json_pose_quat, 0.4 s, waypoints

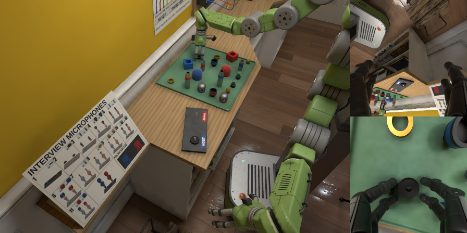R 539 -468 23, 0 0 -100, -9 100 0, 42, tips 18 -29 146, 18 29 146, -18 29 147, -18 -29 147. L 304 502 143, 26 -43 -87, 85 52 0, 126, tips 18 74 147, 18 -74 147, -18 -74 147, -18 74 147. Base. Camera 435 830 946, 12 -64 -76, -98 -20 0
{"right": {"position": [0.539, -0.468, 0.023], "rotation": [0.001, 0.045, -0.999, 0.000], "gripper": 0.042, "thumb": [0.018, -0.029, 0.146], "index": [0.018, 0.029, 0.146], "middle": [-0.018, 0.029, 0.147], "ring": [-0.018, -0.029, 0.147]}, "left": {"position": [0.304, 0.502, 0.143], "rotation": [0.227, 0.471, 0.843, -0.125], "gripper": 0.126, "thumb": [0.018, 0.074, 0.147], "index": [0.018, -0.074, 0.147], "middle": [-0.018, -0.074, 0.147], "ring": [-0.018, 0.074, 0.147]}, "base": [0.000, 0.000, 0.000]}

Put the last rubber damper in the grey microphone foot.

{"right": {"position": [0.539, -0.468, 0.019], "middle": [-0.018, 0.029, 0.146], "ring": [-0.018, -0.029, 0.146]}}
